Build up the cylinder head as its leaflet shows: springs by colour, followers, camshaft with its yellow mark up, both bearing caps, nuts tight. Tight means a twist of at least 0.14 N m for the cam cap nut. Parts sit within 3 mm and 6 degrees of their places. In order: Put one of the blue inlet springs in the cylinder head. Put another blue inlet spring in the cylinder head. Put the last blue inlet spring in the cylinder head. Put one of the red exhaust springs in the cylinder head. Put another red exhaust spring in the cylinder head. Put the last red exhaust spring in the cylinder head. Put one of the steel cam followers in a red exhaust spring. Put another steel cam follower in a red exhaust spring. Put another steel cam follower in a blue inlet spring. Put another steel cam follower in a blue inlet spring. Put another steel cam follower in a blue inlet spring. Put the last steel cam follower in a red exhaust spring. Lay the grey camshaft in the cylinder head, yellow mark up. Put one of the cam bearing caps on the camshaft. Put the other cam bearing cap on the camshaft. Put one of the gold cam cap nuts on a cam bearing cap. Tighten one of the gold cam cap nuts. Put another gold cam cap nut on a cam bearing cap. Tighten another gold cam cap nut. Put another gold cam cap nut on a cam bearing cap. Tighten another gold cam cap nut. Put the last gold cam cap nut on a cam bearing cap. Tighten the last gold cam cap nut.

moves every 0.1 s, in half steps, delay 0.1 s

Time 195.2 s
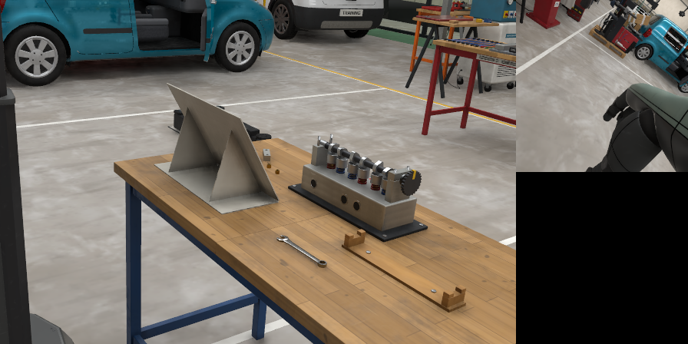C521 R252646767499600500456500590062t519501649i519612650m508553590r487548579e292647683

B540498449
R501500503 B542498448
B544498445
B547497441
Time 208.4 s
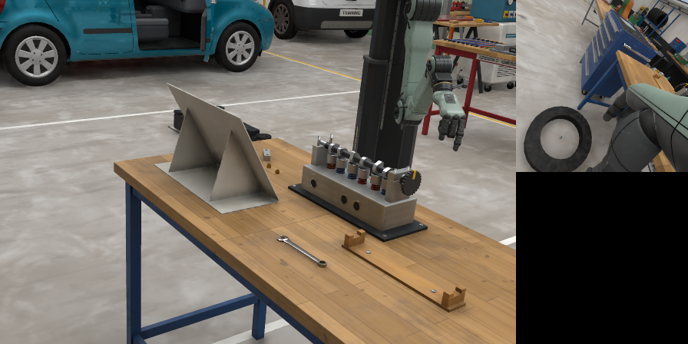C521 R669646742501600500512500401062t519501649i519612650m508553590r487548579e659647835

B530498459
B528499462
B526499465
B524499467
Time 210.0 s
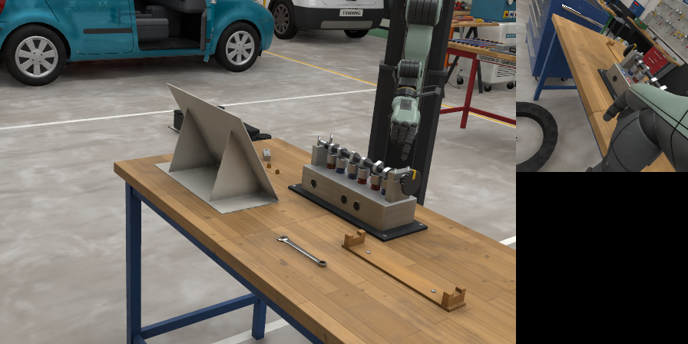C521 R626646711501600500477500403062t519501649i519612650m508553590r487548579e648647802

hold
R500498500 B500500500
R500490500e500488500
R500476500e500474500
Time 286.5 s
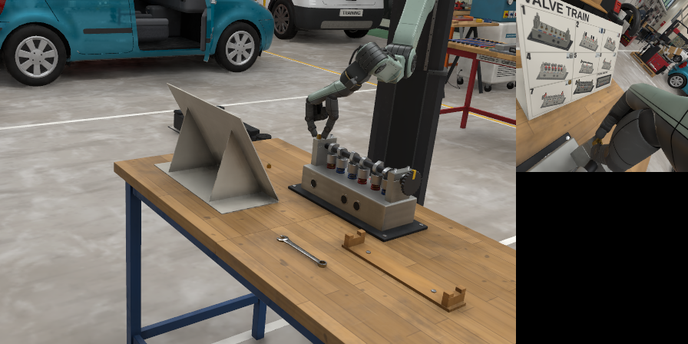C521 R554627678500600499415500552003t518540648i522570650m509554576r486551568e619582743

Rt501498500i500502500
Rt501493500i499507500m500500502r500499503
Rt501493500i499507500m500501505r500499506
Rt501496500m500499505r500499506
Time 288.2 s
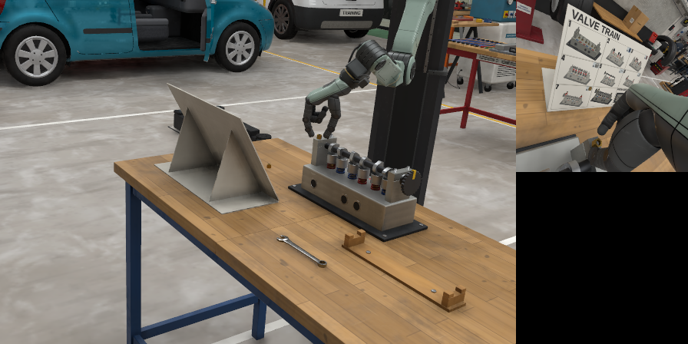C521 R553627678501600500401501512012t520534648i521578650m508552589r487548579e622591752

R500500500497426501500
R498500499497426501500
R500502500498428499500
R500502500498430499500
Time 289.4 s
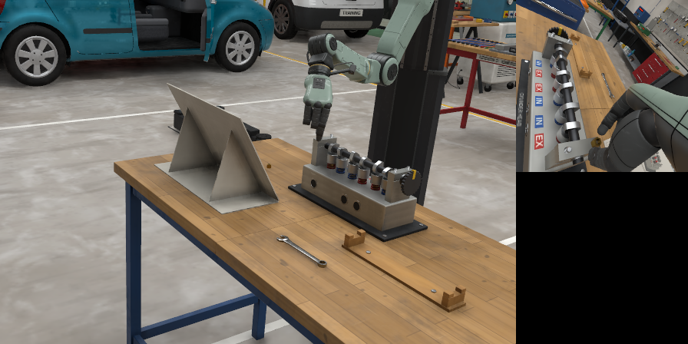C521 R553627677499600501495501400012t520534648i521578650m508552589r487548579e609593766

R502500501501424498500
R502500501501426498500
R502498501501430498500
R502498501503436499500
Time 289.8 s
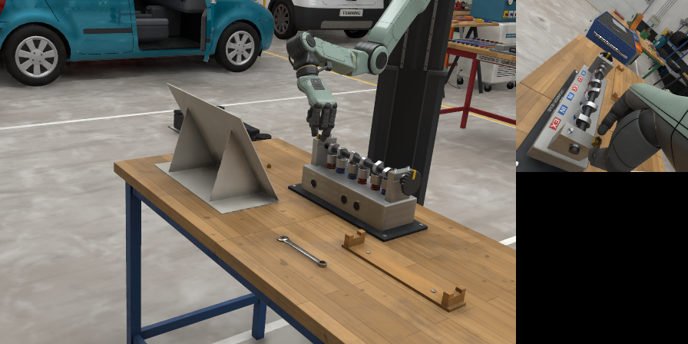C521 R553627677499600500550500413012t520534648i521578650m508552589r487548579e597582759

R502498501503442499500
R500498500501446498500
R500498500501454498500
R500498500500464500500
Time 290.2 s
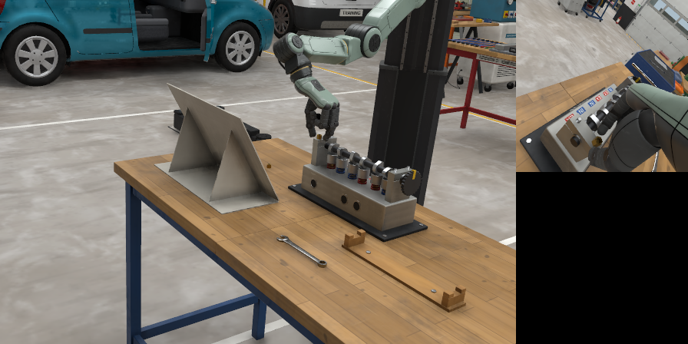C521 R554627677500600500583500445012t520534648i521578650m508552589r487548579e588567749

R503498499500478500500
hold
hold
hold
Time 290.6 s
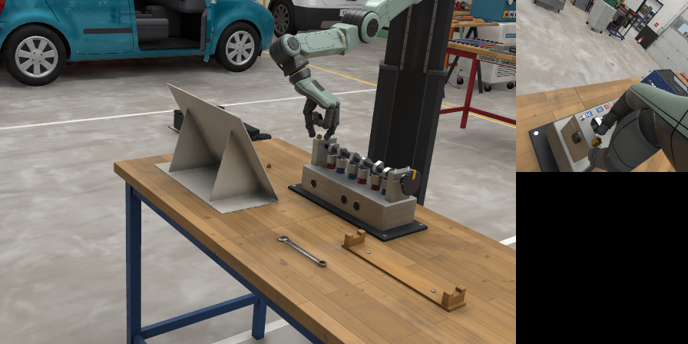C521 R554627677500600500592500461012t520534648i521578650m508552589r487548579e585557744

Rt500501500i500499500
R497500501t500504500i500496500
hold
Rt500503500i500496500
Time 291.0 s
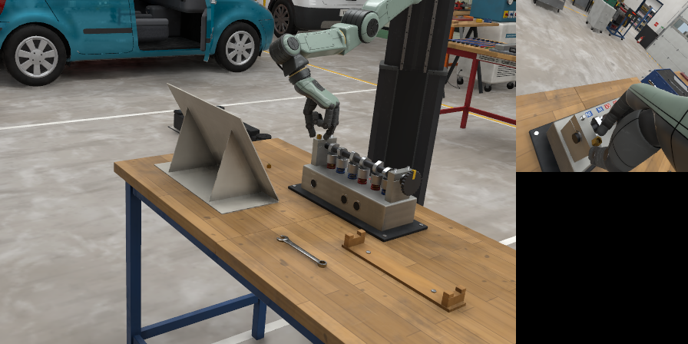C521 R554627677500600500592500460008t520537648i521576650m508552589r487548579e585557744

R502500501t500503500i501496500
Rt500503500i501496500
Rt500503500i501496500
R500500500t500503500i500496500
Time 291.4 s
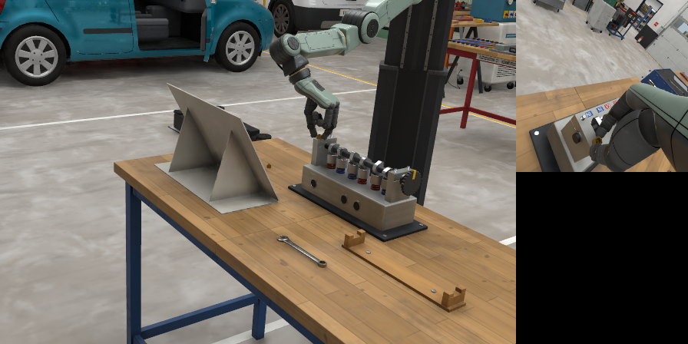C521 R554627677500600500592500460002t520540648i522571650m508552589r487548579e585557744

Rt500499500i500499500
Rt501512496i502488495m500500498r500500498
Rt502524491i504476490m500500496r500500496
Rt503530488i505470486
Rt503529488m500500496r500500496
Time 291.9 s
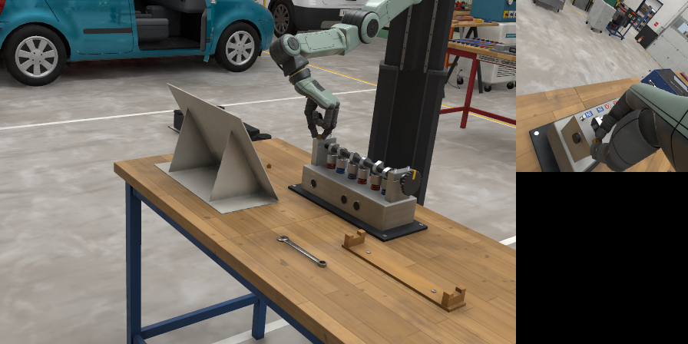C521 R554627677500600500592500460000t520542648i522569650m508552586r487548576e585557744

R500500500500508500500t503529488m500500496r500500497
R499500502502520501500i505470486m500500496r500500497
R501500503502530501500m500500496r500501497
R500500500499538502500
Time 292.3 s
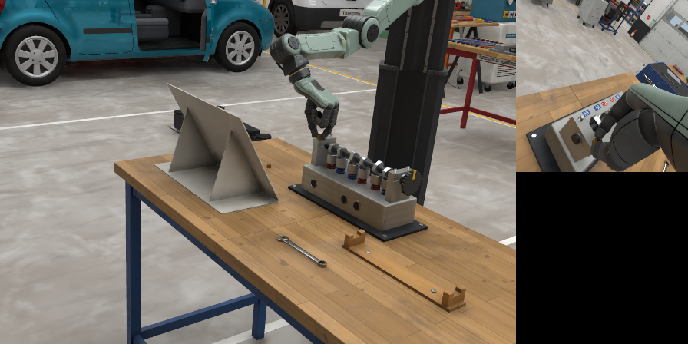C521 R554627677500600501587500451000t519543648i522569650m508553581r487548572e586561746

R500500500499546502500t505529488m500500496r500501497
R498500499500550500500
R498500499500552500500t506529488m500501497r500501498
R499498502500552500500
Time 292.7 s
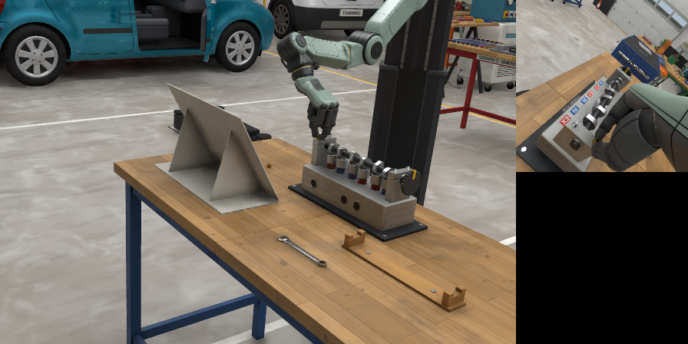C521 R554627677500600501564500423000t518543648i522568650m508553577r487550569e593575754

R499498502500552500500m500501499r500502499
R497500501500552500500
R499498502499552502500
R499498502499552502500
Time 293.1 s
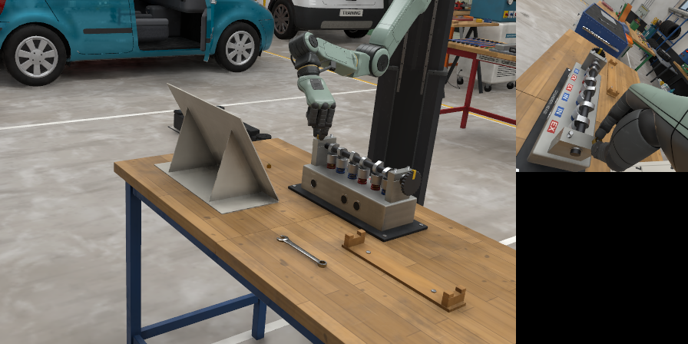C521 R553627678501600501529501404000t518543648i522568650m508554576r487552568e600586761

R500500500500550500500
R500498500500550500500
R500498500499552502500
R500498500499552502500t507530487
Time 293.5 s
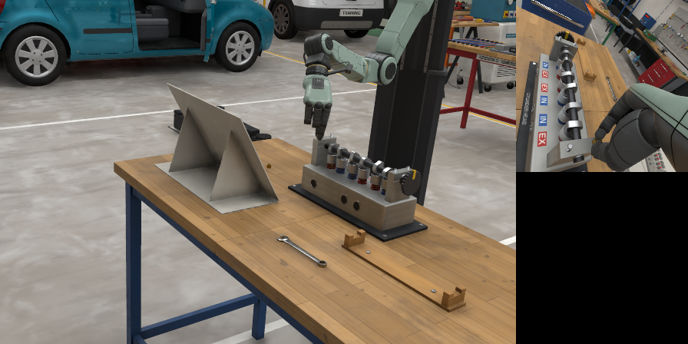C521 R553627678501600500490500401000t518543648i522568650m508554576r487552568e609593766

R500498500500552500500
R500498500502552501500
R500498500502552501500
R500498500500552500500
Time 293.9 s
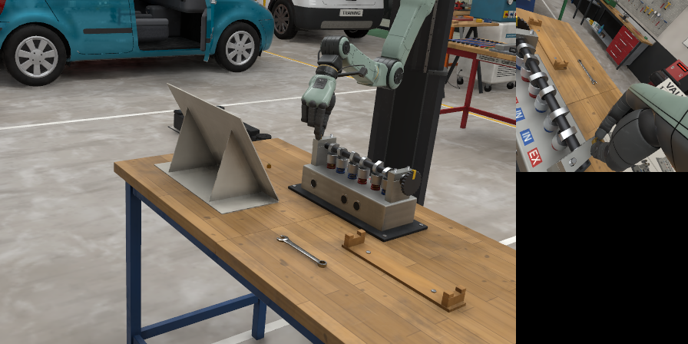C521 R553627678501600500452501412000t519543648i522568650m508554576r487552568e616597768

R500498500499552502500
R500496500501550503500
R500496500502552501500
R500496500502552501500
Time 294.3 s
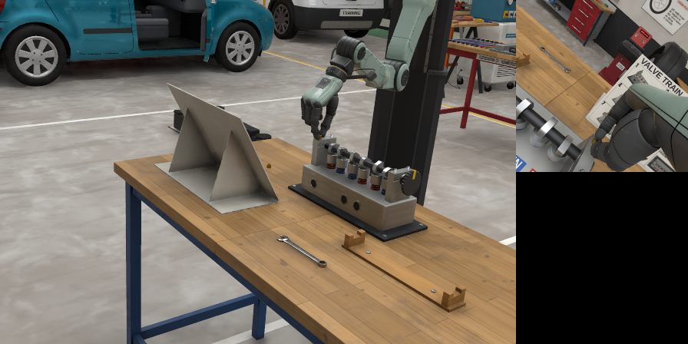C521 R553627678501600500422500438000t519542648i522568650m508554576r487552568e621599767

R500496500502552501500
R500496500500552500500
R500496500500552500500
R500496500502552501500
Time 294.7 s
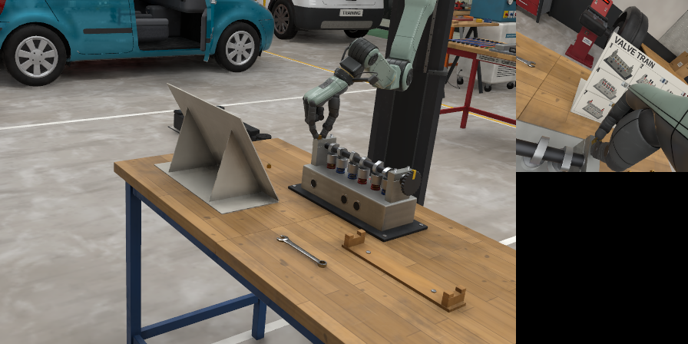C521 R553627679501600499404500474000t519543648i522568650m508554576r487552568e623597762

R500496500502552501500
R500498500503552499500
R500496500501552498500
R500496500500550500500
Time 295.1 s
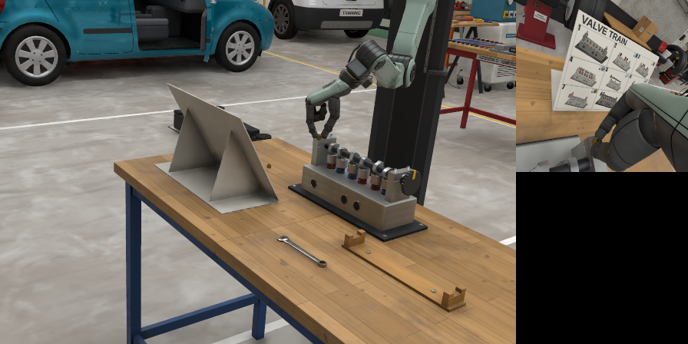C521 R554627679500600499401500513000t519543648i522568650m508554576r487552568e623592754

R500496500502546501500
R500496500503542499500
R500496500501532498500
R500496500501522498500t508530487i505472487
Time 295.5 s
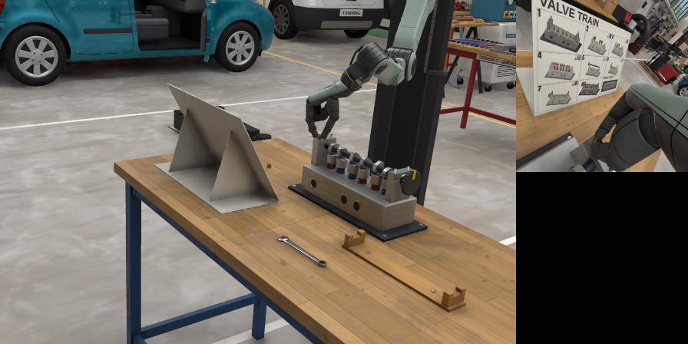C521 R554627679500600499411500545000t518543648i522568650m508554576r487552568e620585746

R499496502501512498500
hold
hold
Rt507529488i505473487
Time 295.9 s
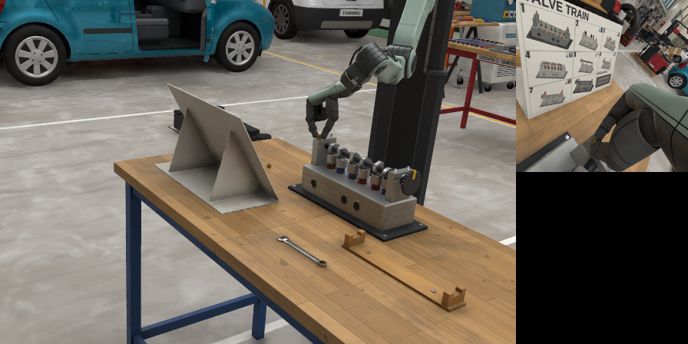C521 R554627679500600499415500552000t520543648i522568650m508554576r487552568e619583743

Rt503514495i502487495
Rt499500500i501500500
Rt500499500i501501500
hold
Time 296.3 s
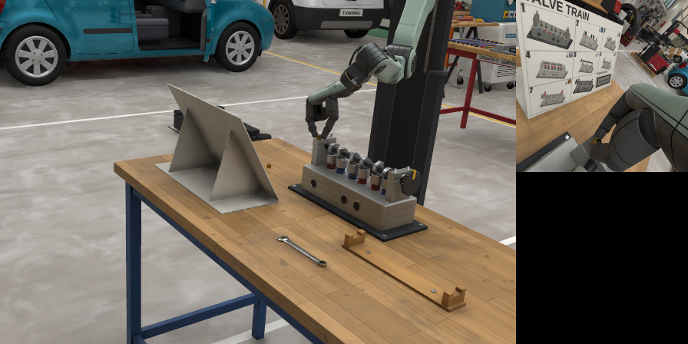C521 R554627679500600499415500552002t519540648i522569650m508554576r487552568e619583743

R500500500i500501500
Rt500500499
Rt500496500i499505500m500500501r500499501
Rt500493500i498507500m500499506r500498505
Rm500499505r500499506
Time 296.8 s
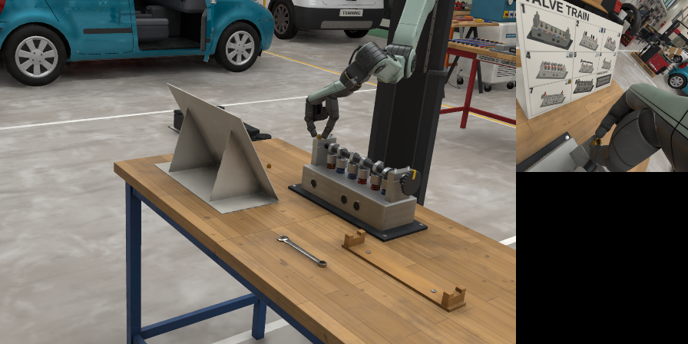C521 R554627679500600499414500552007t519537648i522573650m508554577r487551569e619583743

Rt500498500i499504500m500499508r500499507
Rm500501505r500499506
Rm500501505r500498505
R500500500500492500500m500500503r500499503
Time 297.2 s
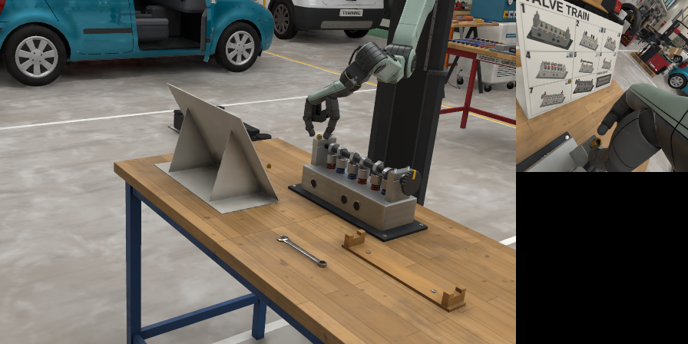C521 R554627679500600499414501552013t519534648i521578650m508553585r487549577e619583743

R500500500500480500500m500500502
R500500500500464500500m500500502
R500500500500450500500
R500500500500438500500m499499502
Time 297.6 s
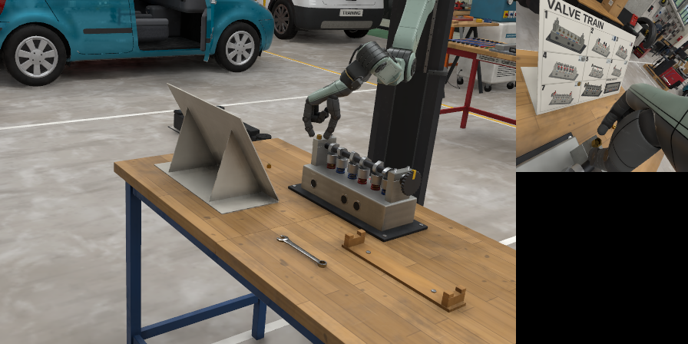C521 R554627679501600500406501533012t519534648i521578650m508553588r487548579e620586746

R498500499500430500500
R498500499498426499500m500500501
R498500499498424499500
R500500500497426501500
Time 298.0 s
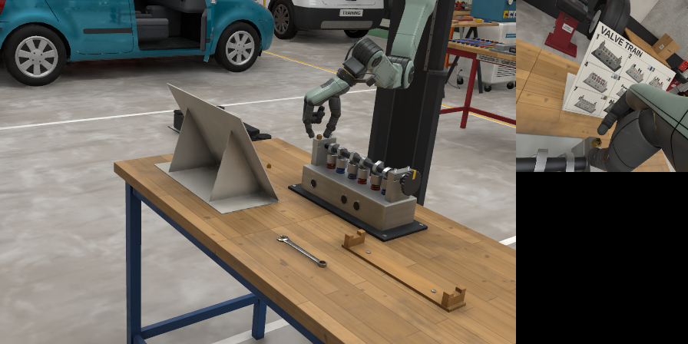C521 R553627678501600501402501480012t519534648i521578650m508552590r487548579e622594757

R500502500497428501500
R500502500498430499500
R500500500499430497500
R498500499498432499500
